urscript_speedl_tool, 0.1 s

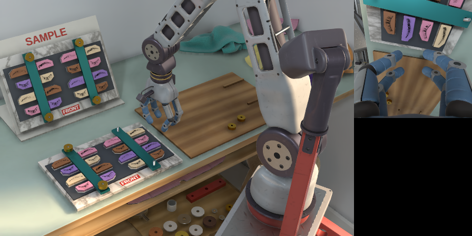R 3 968 1315, 4 100 5, -77 -1 64, 36, tips 18 -26 146, 18 26 147, -18 26 147, -18 -26 146. Base. Camera 1051, 3 59 81, 100 -5 0

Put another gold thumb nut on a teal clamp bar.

speedl(in_tool([-0.175, -0.155, 0.016, -0.11, -0.02, -1.53]), a=5)
rq_move(184)
set_thumb([0.000, 0.000, 0.000])
set_index([0.000, 0.000, 0.000])
set_middle([0.000, 0.000, 0.000])
set_ring([0.000, 0.000, 0.000])
set_base([0.000, 0.000, 0.00])
